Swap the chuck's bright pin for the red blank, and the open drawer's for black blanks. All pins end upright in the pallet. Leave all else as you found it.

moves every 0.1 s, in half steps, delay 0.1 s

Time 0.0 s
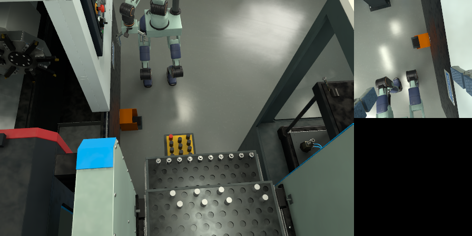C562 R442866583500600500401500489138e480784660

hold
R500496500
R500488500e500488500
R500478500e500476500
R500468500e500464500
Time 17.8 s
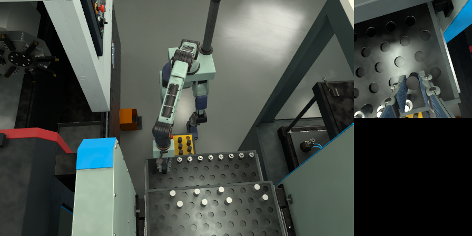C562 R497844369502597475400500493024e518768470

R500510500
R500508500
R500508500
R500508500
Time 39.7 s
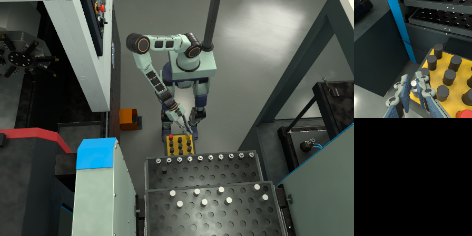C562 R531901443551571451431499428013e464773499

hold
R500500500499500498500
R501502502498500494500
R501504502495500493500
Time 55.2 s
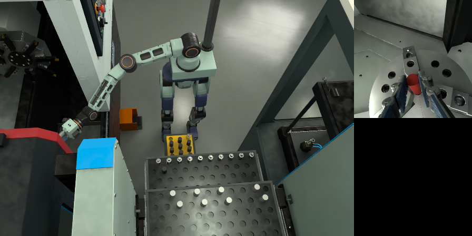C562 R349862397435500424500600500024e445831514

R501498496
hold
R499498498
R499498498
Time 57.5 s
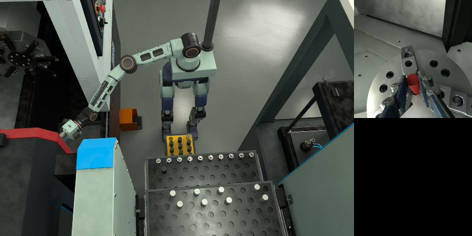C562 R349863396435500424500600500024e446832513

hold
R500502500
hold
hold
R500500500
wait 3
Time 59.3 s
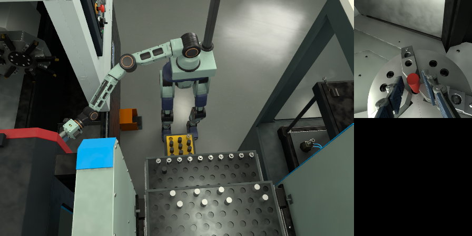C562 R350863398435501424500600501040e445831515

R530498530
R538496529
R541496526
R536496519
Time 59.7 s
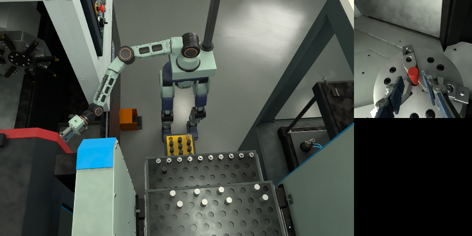C562 R357863404435501424500600501040e443827525

R528498513
R520498510
R513498506
hold
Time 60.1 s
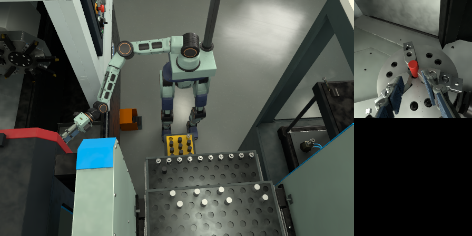C562 R363862407435501424500600501040e442823531

R502500499
hold
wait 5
R504500501503498501500
R513498502507494502500
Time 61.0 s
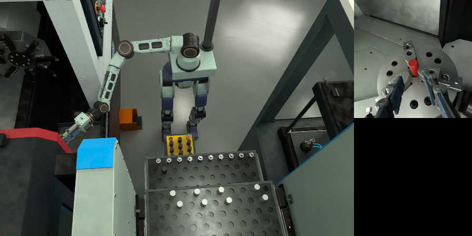C562 R363862407435501424500600501040e442823532

R522492503511492502500
R530488502516490503500
R538488499521486505500
R541486502525484506500
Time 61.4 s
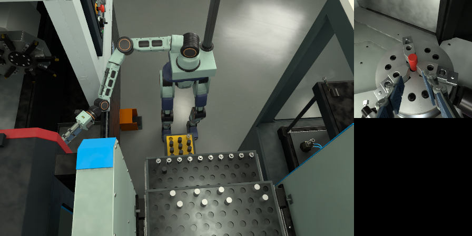C562 R368861408439506421498600508040e441817534

R544486504528484507500
R546486503529484509500
R545488501529484511500
R544488497527484512500
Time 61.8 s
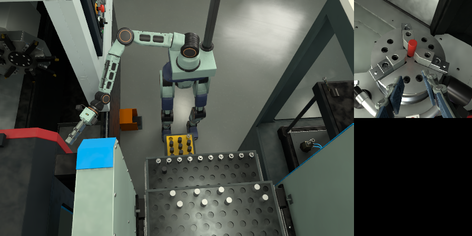C562 R377858409448518416490596527040e443801537

R545486495527484512500
R545486495529484511500
R543486496527484512500
R543488496528486513500
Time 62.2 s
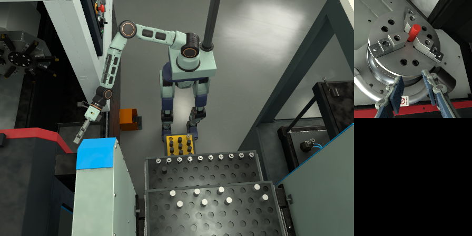C562 R387855409456532416477586545040e448785534

R545486495528486513500
R548482492528484513500
R546484492528484513500
R549484494528484513500
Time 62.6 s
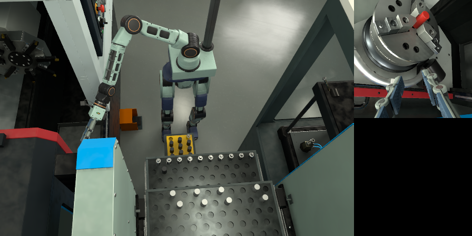C562 R397852408461544419463573557040e455771529

R550480493526486514500
R552480492526484514500
R554480492526484514500
R556482495528484513500
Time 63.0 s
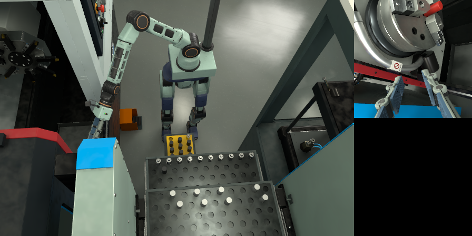C562 R408848407465555425448555565040e465759522

R561476493526484514500
R563476493526482514500
R566476489525480512500
R569476486525482512500
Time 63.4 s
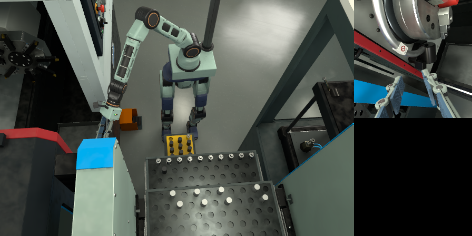C562 R421843406467566432434536566040e477749517

R576478486525480510500
R579478485525478510500
R581480484524478508500
R588480478524476507500
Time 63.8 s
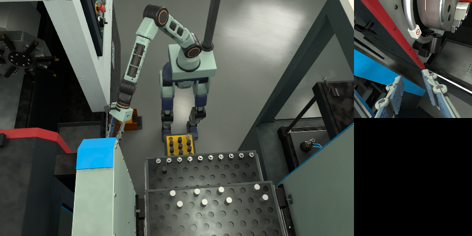C562 R436838403471575441422517560040e487743514

R591482474523474505500
R590486473520474503500
R589488471520474502500e500506481
R591488468519472500500
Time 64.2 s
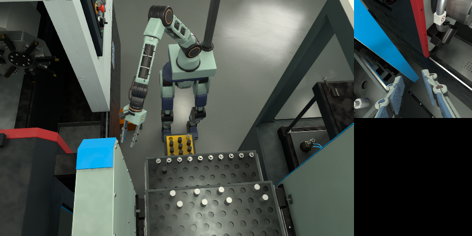C562 R456834399477583449412504547040e492741511

R588492467519472500500
R592494466518470498500
R593498463516470498500
R590498462516470497500
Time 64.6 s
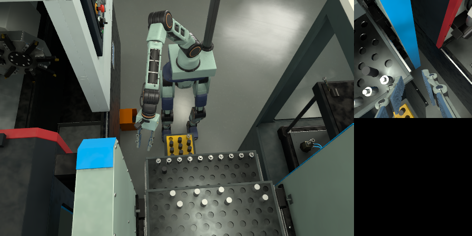C562 R475832392487590458404499527040e491744504

R589498463516470497500
R585498464514470497500e498536446
R576508469512474498500
R557520476512478498500
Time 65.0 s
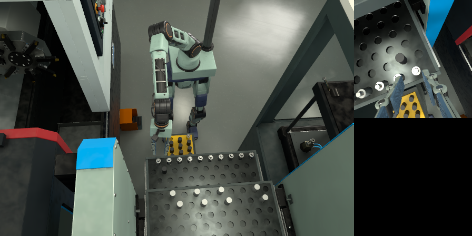C562 R495831384497594467400498504040e492750493

R531530487510486499500
R509536497506494498500
R500528500
R500518500
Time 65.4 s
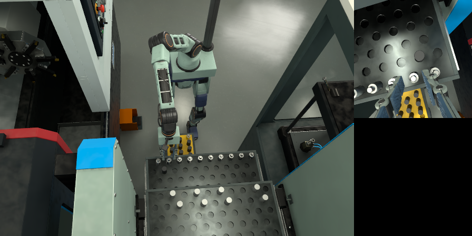C562 R502837381502597474400500493040e492757484

R500510500
hold
hold
hold
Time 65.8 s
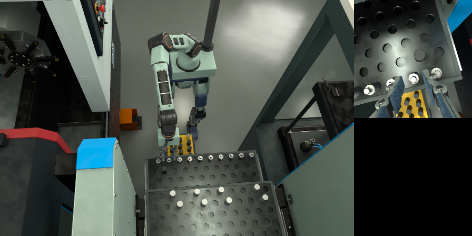C562 R502839381502597474400500493040e491757484

R503508501
R503518501501500502500
R503528501
R505534502
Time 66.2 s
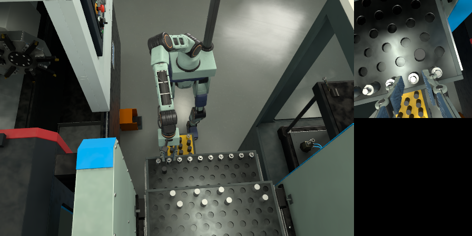C562 R503841381501597474400500493040e492757484

R503532503
R500526500
R498520501
R499512498
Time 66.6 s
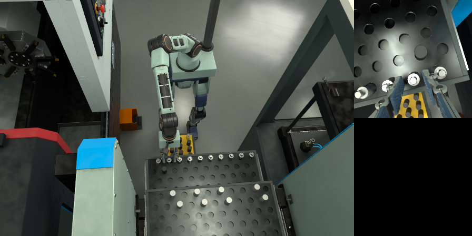C562 R503848381501597474400499493040e491759483

R500504500
hold
R500500500
hold
R500500500500500500474
hold
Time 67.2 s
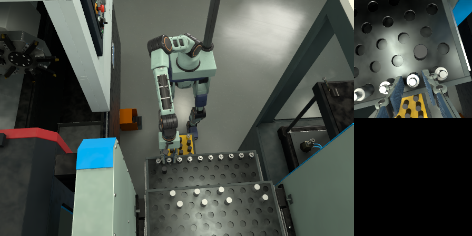C562 R503849381501597474400499493040e491759482

hold
hold
hold
hold
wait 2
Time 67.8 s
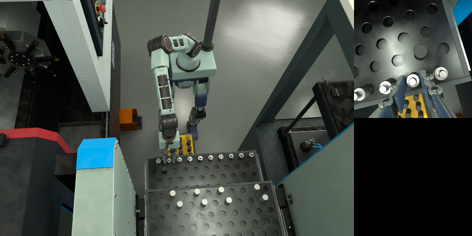C562 R503849381501597474400499493025e491759482

hold
hold
hold
hold
R500490500
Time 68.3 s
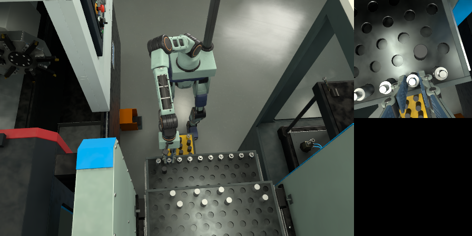C562 R503849381501597474400499493024e491759482

R500476500e498496505
R499460498
R498450501
R501448508
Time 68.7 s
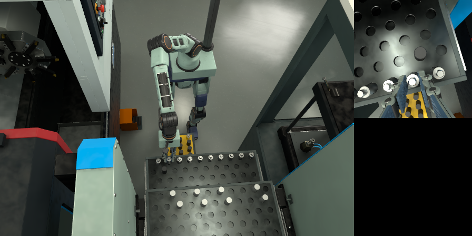C562 R503844381501597474400499493024e491758483

R498450520
R498468547
R501486574e495456565
R500504589
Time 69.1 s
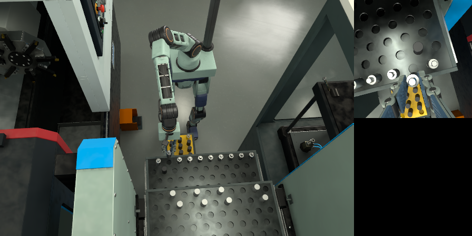C562 R503835388501597474400499493024e492752489

R500518589
R503536580
R506550572
R509562562
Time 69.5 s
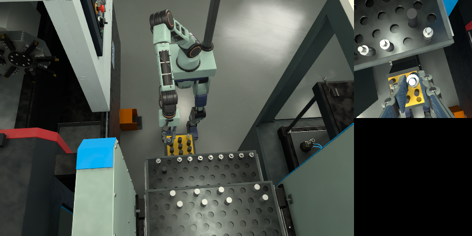C562 R503841407501596474400499493024e493743505

R510572558
R507580557e494500506
R505580557
R505576557
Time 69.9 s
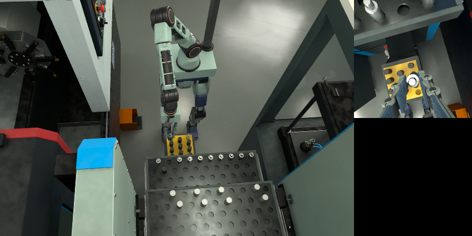C562 R504857419501597474400499493024e494741509

R505574557
R507572557
R507576557
R505576551
